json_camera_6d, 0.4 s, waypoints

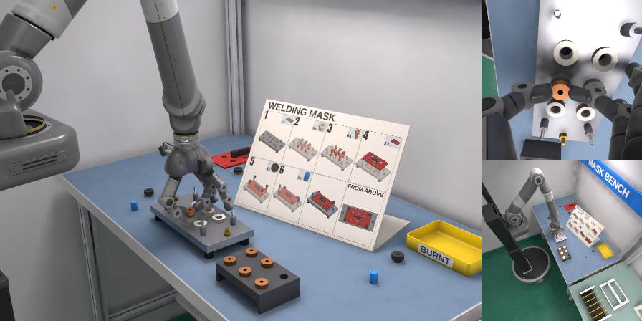R -122 125 1434, 2 93 36, 75 -25 62, 20, tips 0 -24 157, 30 95 176, 0 19 160, -30 95 176. Base. Camera 685, -3 -93 -36
{"arm": {"position": [-0.122, 0.125, 1.434], "rotation": [-0.665, -0.255, 0.702, 0.747, -0.252, 0.615], "gripper": 0.020, "thumb": [0.000, -0.024, 0.157], "index": [0.030, 0.095, 0.176], "middle": [0.000, 0.019, 0.160], "ring": [-0.030, 0.095, 0.176]}, "base": [0.000, 0.000, 0.000]}

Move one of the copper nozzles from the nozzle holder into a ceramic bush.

{"arm": {"position": [-0.122, 0.117, 1.431], "rotation": [-0.664, -0.255, 0.702, 0.747, -0.252, 0.615], "gripper": 0.034, "thumb": [0.000, -0.032, 0.157], "index": [0.030, 0.106, 0.170], "middle": [0.000, 0.028, 0.160], "ring": [-0.030, 0.106, 0.170]}, "base": [0.000, 0.000, 0.000]}
